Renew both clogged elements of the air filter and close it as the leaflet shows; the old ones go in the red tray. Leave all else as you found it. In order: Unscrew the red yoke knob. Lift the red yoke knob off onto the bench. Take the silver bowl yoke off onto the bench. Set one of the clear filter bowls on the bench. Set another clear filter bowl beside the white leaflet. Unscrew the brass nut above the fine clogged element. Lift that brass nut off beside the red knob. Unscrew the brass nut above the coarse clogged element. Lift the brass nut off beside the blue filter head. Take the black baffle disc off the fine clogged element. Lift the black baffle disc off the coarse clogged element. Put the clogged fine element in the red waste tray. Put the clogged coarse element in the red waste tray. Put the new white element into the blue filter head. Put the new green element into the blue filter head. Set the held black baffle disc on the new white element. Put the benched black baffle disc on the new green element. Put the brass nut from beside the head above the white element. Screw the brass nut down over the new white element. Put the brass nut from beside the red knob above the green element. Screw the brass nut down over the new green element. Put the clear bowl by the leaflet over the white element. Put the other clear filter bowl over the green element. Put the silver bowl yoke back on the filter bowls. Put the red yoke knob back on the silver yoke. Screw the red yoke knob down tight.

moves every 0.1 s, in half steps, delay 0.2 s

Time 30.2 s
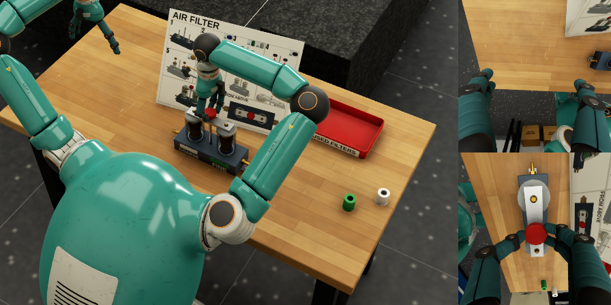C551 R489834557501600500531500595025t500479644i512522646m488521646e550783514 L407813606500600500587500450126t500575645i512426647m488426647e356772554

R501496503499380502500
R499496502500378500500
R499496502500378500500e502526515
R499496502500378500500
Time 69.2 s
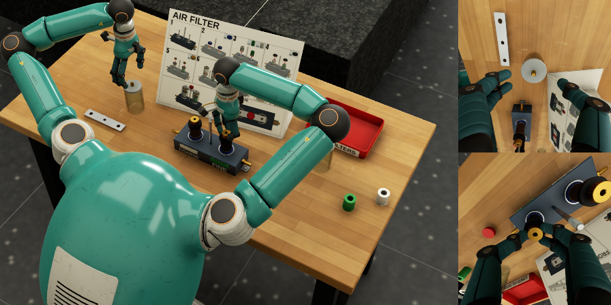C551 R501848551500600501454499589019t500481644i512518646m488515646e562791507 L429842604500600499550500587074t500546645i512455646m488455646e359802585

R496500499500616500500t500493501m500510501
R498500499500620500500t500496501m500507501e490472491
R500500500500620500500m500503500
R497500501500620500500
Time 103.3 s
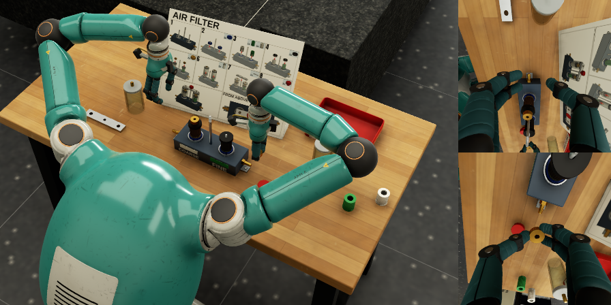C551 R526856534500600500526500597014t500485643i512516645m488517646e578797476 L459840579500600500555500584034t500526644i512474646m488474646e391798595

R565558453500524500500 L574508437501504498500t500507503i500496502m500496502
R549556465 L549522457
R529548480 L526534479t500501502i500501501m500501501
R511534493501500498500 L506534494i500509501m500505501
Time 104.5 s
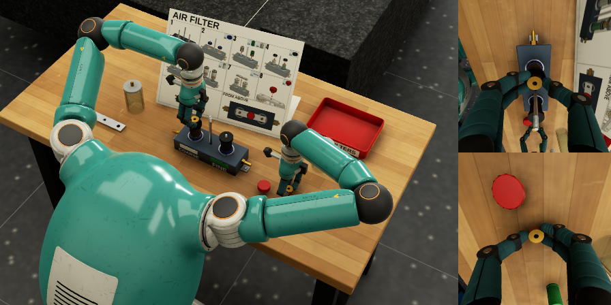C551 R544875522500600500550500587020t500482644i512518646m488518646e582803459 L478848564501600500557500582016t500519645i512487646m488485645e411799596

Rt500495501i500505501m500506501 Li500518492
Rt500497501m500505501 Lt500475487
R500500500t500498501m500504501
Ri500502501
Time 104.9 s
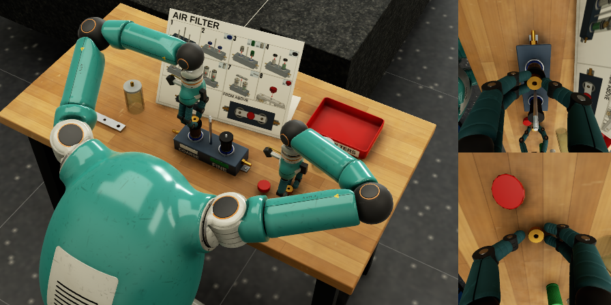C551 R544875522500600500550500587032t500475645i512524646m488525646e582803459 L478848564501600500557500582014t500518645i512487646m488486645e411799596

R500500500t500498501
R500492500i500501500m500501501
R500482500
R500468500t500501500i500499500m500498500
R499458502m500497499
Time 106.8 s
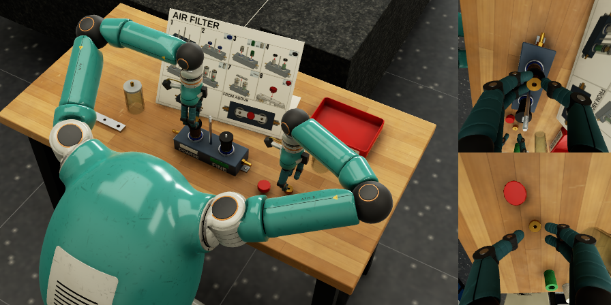C551 R544865522500600500550500587033t500474646i512524647m488525647e581801458 L477848564500600500514500599012t500517644i512491645m488485646e409795595

L502498501500420500500t500502500i500497500m500499500
L502500501500462500500t500503500i500497500m500499500
L501500503500516500500t500503500i500496500m500498500e499494497
L501500503501572498500t500506500i500490500m500494500
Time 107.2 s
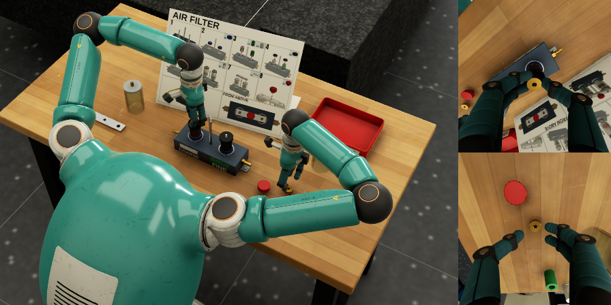C551 R544865522500600500550500587033t500474646i512524647m488525647e581801458 L477848564500600500453500588017t500520645i512487645m488483646e409792594

L501498503500608500500i500488501m500492500
L502500501500620500500t500503501
L502500501500620500500i500496501
L501500498500620500500m500499500
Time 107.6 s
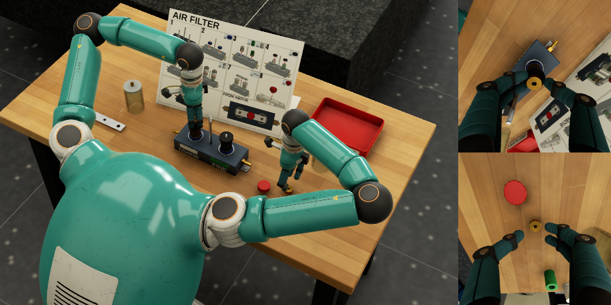C551 R544865522500600500550500587033t500474646i512524647m488525647e581801458 L478848564501600500507500600031t500525645i512478646m488477646e410796595

L501500498500622500500e511522506
L503500499500622500500
L503500499500620500500t500492500i500508500m500508500
L501502498500620500500t500489500i500512500m500511500e511520504
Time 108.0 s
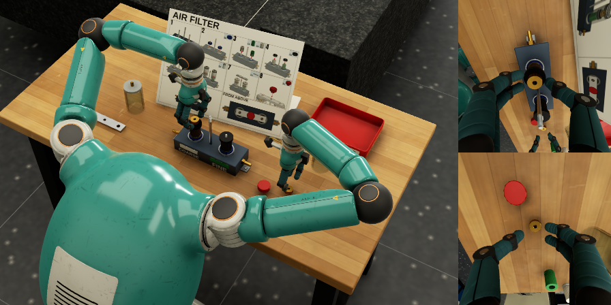C551 R544865522500600500550500587033t500474646i512524647m488525647e581801458 L478848564500600499582500557033t500525646i512475647m488475646e412801597

L501502498500594500500t500496499i500503499m500502500
L500502500500546500500t500484493i500512495m500511496
L498500499500484500500t500473486i500520491m500519492
L498500499500426500500t500466479i500527487m500526487
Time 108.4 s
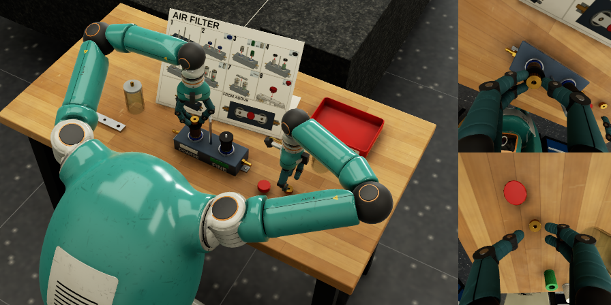C551 R544865522500600500550500587033t500474646i512524647m488525647e581801458 L478848564499600499599500486020t500519646i512482647m488482646e413805598

L498498499500392500500t500466479i500527487m500525488
L498498499500380500500t500465478i500527487m500525488
L498496499500376500500e488468492
L496496499500376500500
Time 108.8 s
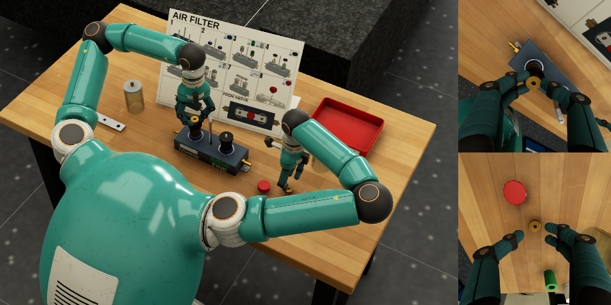C551 R544865523500600500550500587033t500474646i512524647m488525647e581801458 L478848564500600499592500540013t500516644i512485645m488486645e412802597

L496496499500376500500m500526487
L496498499500378500500
L496498499500378500500t500481491i500514495m500514495
L496498499500378500500t500501500i500500501m500501500e491470489
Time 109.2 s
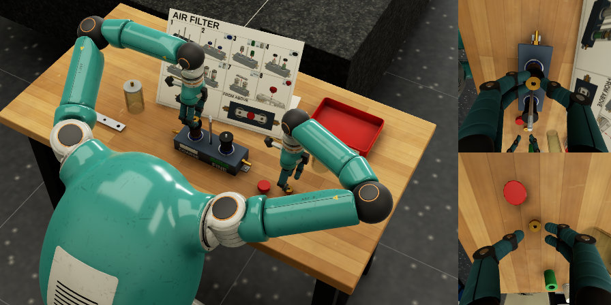C551 R544865523500600500550500587033t500474646i512524647m488525647e581801458 L478848564500600499526500596013t500516644i512486645m488485645e410796596

L498498499500404500500t500502500i500498500m500499500
R500498500 L498498499500454500500t500502500i500497500m500498500
L500500500500514500500t500503499i500497499m500497499
L500500500500574500500t500505500i500495500m500495500
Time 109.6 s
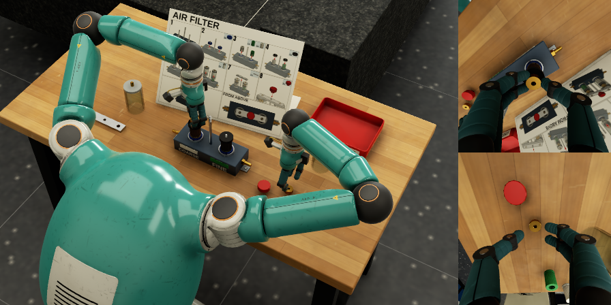C551 R544865522500600500550500587033t500474646i512524647m488525647e581801458 L477848564501600500453500588018t500518644i512484646m488483646e409792594

L502500501500608500500t500506501i500494501m500494501
L502500501500618500500
L503500499500620500500e506518506
L503500499500622500500i500498500
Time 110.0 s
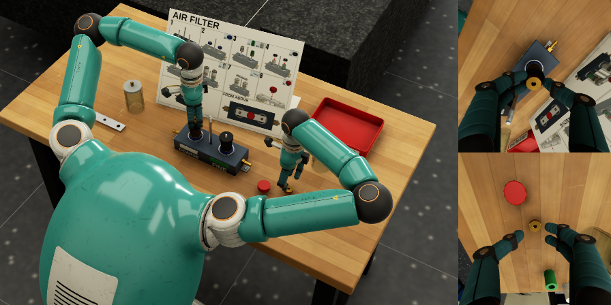C551 R544865522500600500550500587033t500474646i512524647m488525647e581801458 L478848564501600500507500600028t500524645i512478646m488478646e410796596

L501500498500622500500
L501500498500620500500i500499500m500499500
L500500500500620500500t500492500i500508500m500508500
L503500499500620500500t500497500i500502500m500503500e509520505
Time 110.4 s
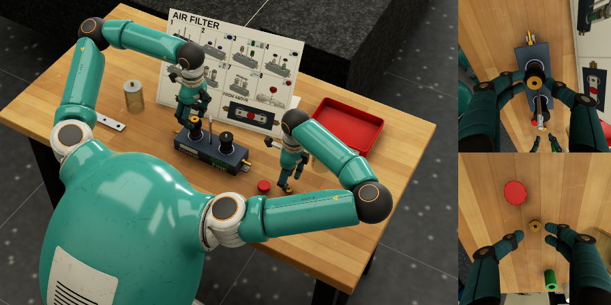C551 R544865522500600500550500587033t500474646i512524647m488525647e581801458 L478848564500600499582501557032t500525645i512476646m488476646e412801597

L503500499500594500500t500484495i500512497m500512497
L500500500500546500500t500496500i500505500m500505500
L500502500500486500500t500502501i500503501
L498502499500426500500t500494498i500504499m500504499
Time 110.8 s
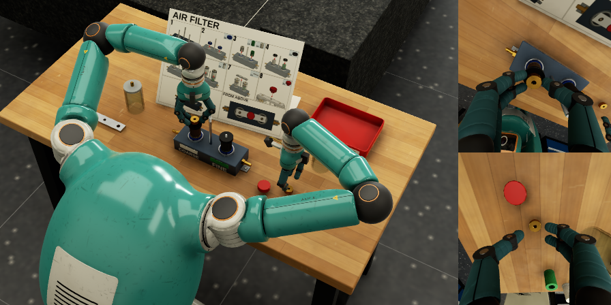C551 R544865522500600500550500587033t500474646i512524647m488525647e581801458 L478848564499600499599500486017t500517644i512483645m488483645e413805598

L500502500500390500500t500478489i500515493m500515493
L499498502500380500500t500465479i500525487m500525487
L497498501500380500500t500465477i500526486m500524487e488470492
L497498501502380501500t500465478i500527486m500525488
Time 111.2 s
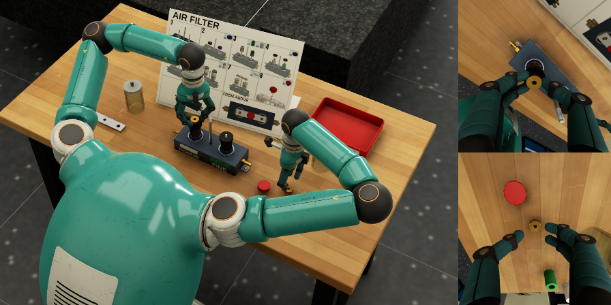C551 R544865522500600500550500587033t500474646i512524647m488525647e581801458 L478848564500600499591501541014t500517644i512484645m488486645e412802597

L496496501500378500500i500528486
L496496501500378500500m500524489
L494498500500380500500t500481491i500515494m500512495
L494498498500380500500t500501500i500501500m500500499e491470489
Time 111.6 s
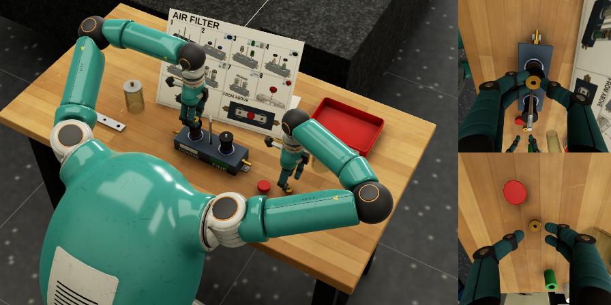C551 R544865523500600500550500587033t500474646i512524647m488525647e581801458 L478848564501600499525500597013t500515644i512485645m488487645e410796595

L494498498500406500500t500501500i500499500m500499500
L496498499500454500500t500502500i500497500m500498500
L498500499500516500500t500502500i500496500m500497500
L500500500500574500500t500505500i500495500m500494500
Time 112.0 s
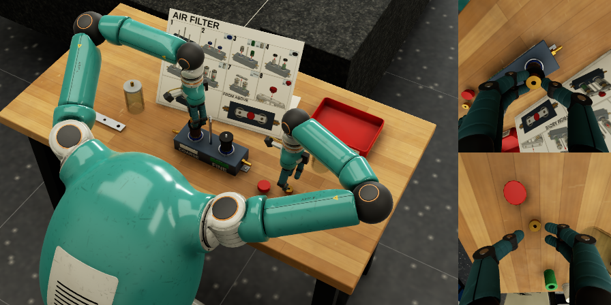C551 R544865522500600500550500587033t500474646i512524647m488525647e581801458 L478848564501600500453500588018t500518644i512483646m488484645e409792594

L500500500500608500500t500507501i500495501m500493501
L502500501500620500500t500505501m500493501
L503500499500620500500i500497501m500496501e508520507
L503500499500620500500
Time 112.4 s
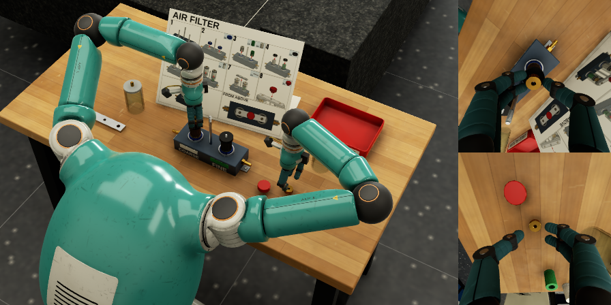C551 R544865522500600500550500587033t500474646i512524647m488525647e581801458 L478848564501600500507500600029t500524645i512478646m488478646e410797596

L501500498502620501500i500499500
L501502498500620500500
L501500498500620500500t500492500i500509500m500508500e509522505
L501500498500622500500t500497499i500503499m500502499
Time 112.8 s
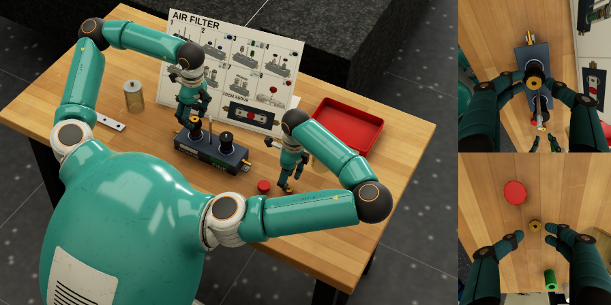C551 R544865522500600500550500587033t500474646i512524647m488525647e581801458 L478848564500600500582500557032t500525645i512476647m488476646e412802597

L501498498500594500500t500484495i500513496m500512497
L500500500500546500500t500496500i500505500m500504500
L500500500500486500500t500503501i500503501m500502501
L500500500500426500500t500496499i500503499m500502500
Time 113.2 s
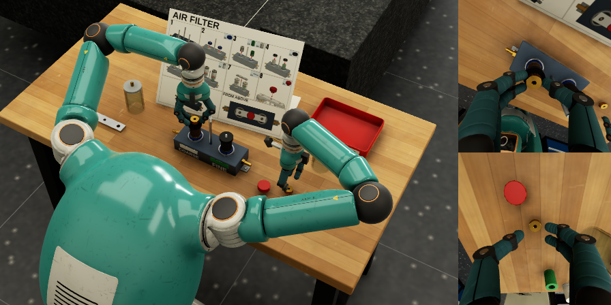C551 R544865522500600500550500587033t500474646i512524647m488525647e581801458 L478848564500600499599500486018t500518644i512483645m488483645e414805598

L499500502500390500500t500480490i500514493m500514494e489474494
L499500502500380500500t500468482i500524488m500523489
L499500502500380500500t500466479i500527486m500526487
L498498499500380500500
